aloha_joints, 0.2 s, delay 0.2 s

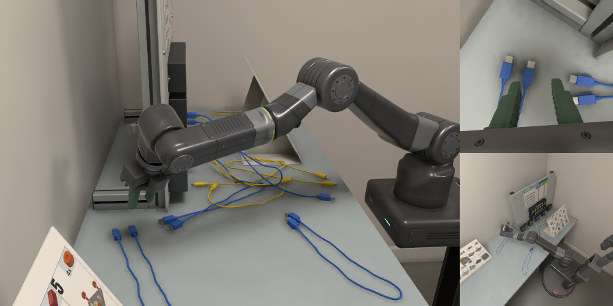R joints -24 70 26 -25 79 79, 825 171 96, 26 -34 -90, -78 -62 1, 34. Torso joints 437. Base. Camera 713 1087 613, -9 -91 -40, -100 9 2
[-0.415, 1.224, 0.454, -0.440, 1.370, 1.381, 0.31, 0.437, 0.000, 0.000, 0.000]

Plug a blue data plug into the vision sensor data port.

[-0.411, 1.338, 0.353, -0.455, 1.359, 1.411, 0.31, 0.437, 0.000, 0.000, 0.000]
